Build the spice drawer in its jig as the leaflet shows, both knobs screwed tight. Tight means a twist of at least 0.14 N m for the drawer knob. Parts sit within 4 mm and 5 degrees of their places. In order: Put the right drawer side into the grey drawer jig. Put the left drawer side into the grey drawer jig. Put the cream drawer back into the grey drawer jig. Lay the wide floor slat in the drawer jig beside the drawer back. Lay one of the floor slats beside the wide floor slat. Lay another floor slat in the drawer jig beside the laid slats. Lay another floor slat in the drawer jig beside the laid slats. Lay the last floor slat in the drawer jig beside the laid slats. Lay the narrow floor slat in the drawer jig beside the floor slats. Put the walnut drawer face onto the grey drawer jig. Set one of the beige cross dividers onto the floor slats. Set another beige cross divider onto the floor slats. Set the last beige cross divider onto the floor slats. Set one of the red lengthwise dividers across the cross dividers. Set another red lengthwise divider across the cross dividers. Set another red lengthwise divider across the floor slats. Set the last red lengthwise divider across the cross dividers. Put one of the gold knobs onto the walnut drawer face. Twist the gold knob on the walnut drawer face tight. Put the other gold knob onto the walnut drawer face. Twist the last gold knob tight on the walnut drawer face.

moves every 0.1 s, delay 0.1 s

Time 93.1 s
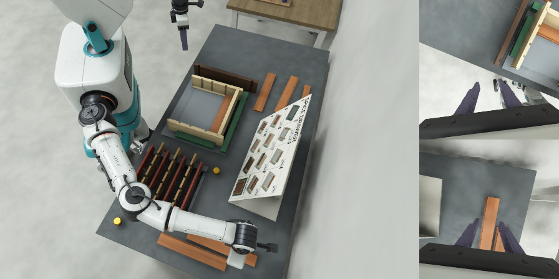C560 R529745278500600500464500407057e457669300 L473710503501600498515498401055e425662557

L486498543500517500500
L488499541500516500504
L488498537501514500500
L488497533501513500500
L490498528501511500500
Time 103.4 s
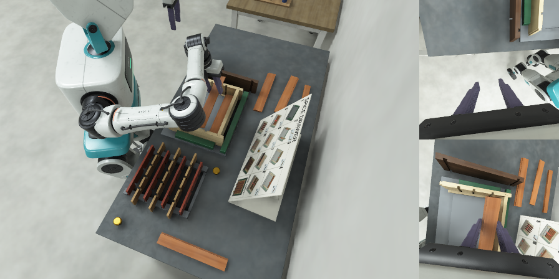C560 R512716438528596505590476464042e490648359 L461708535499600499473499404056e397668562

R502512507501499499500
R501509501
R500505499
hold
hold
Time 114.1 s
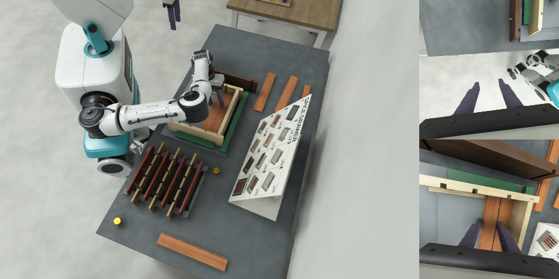C560 R514745441524597491590475465048e493661373 L461708535499600499473499404056e397668562

R502500499
R502500499
R502500499
R502500499
R503500499
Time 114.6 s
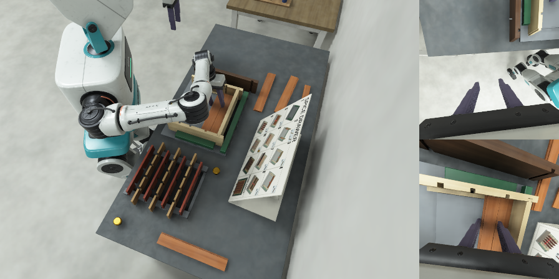C560 R515745440523597491590475465048e493661373 L461708535499600499473499404056e397668562

hold
R500500500500500500500
hold
hold
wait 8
R497500498
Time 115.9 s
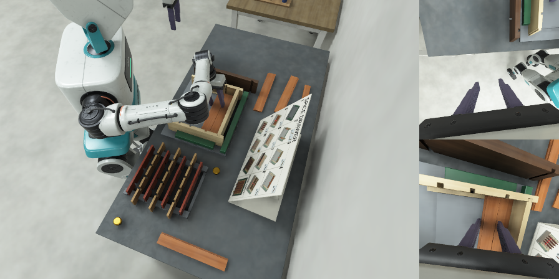C560 R515745440523597491591475465048e493662373 L461708535499600499473499404056e397668562

R494500495
R492500488
R491501481
R491501476
R490501474500500500500
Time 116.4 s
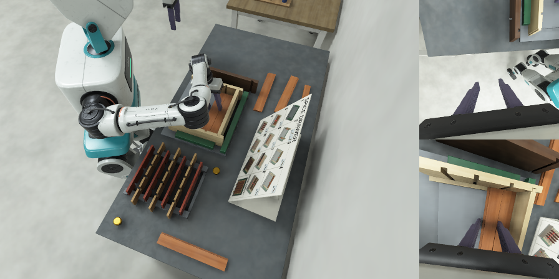C560 R511745432523597492590475465048e493660365 L461708535499600499473498404056e397668562

R490500474
R491500476
R492500480
R493500482
R495499485
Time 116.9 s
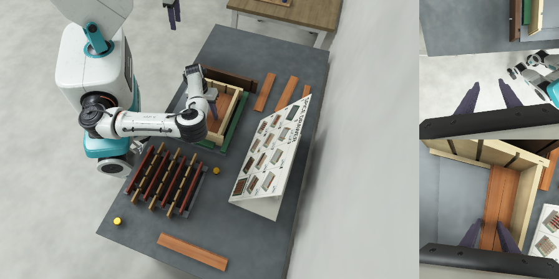C560 R506745421524597492590475465048e492659355 L461708535499600499473498404056e397668562

R496500489
R496500492
R497500493
hold
hold
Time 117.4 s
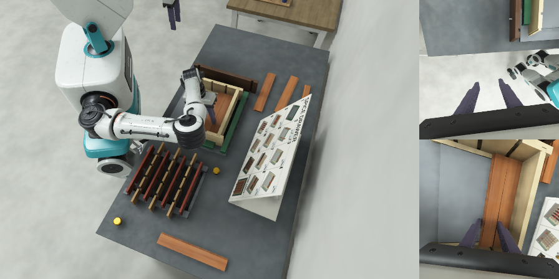C560 R505745416524597492590475465048e491659349 L461708535499600499473499404056e397668562

hold
hold
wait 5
R501501500
R502501500
R502501500
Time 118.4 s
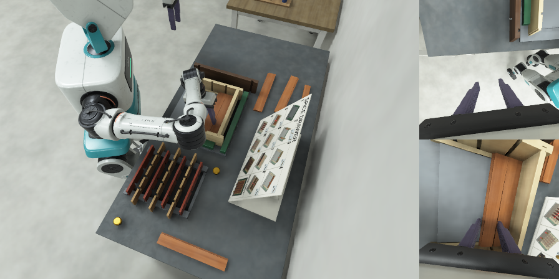C560 R505745416523597491590475465048e491659349 L461708535499600499473499404056e397668562

R502500500
hold
R501500501
R502500502
R502500502
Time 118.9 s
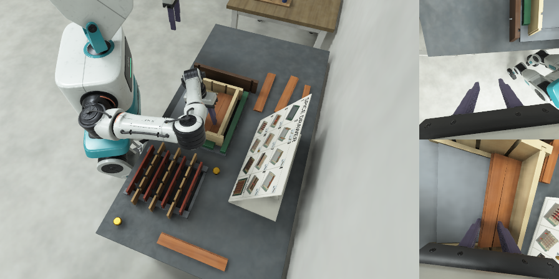C560 R506745416523597491590475465048e491659349 L461708535499600499473499404056e397668562

R501500502
R501500502
R502500501
hold
R501500501
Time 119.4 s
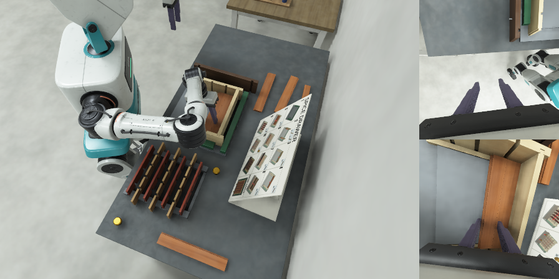C560 R506745417523597491590475465048e491659350 L461708535499600499473499404056e397668562

R501500501
R502500500
hold
R503500499
hold
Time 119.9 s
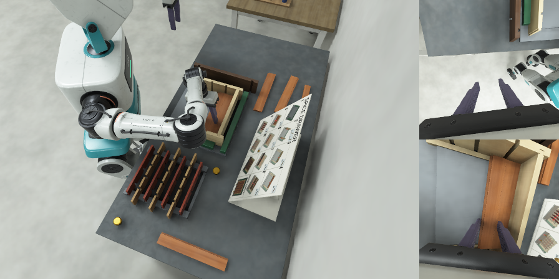C560 R507745417523597491591475465048e491659350 L461708535499600499473499404056e397668562

R504500499
R500500500
hold
hold
hold
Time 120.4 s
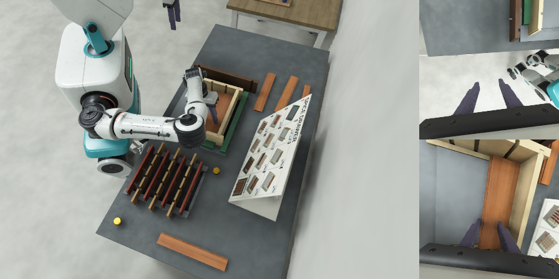C560 R507745417523597491591475465048e491660350 L461708535499600499473499404056e397668562

R501500500
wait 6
R499493501500500500504
R497485501
R496474501
R496464500500500500503
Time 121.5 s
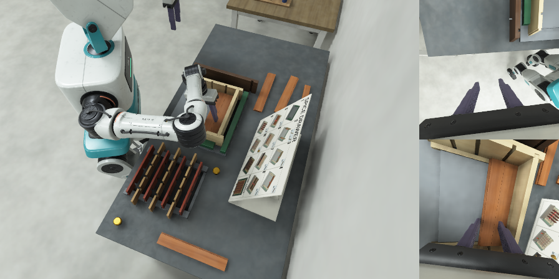C560 R506741418523597491591475465052e491658350 L461708535499600499473499404056e397668562

R497456497500501500500
R496455490500503500500
R495466475501508501500
R495481461502512501500
R496493452502515501500e481498456
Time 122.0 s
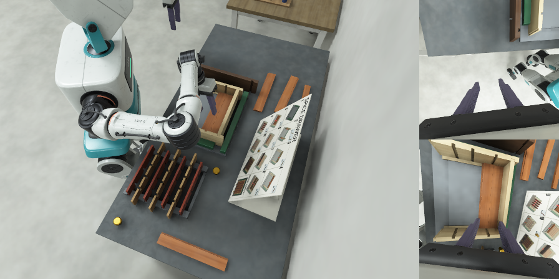C560 R504720410522597491587476458055e486648343 L461708535499600499473498404056e397668562

R496498450502516502504
R495501451502516502500
R494502451502516501500
R493502450502516501500
R494501449502517502500
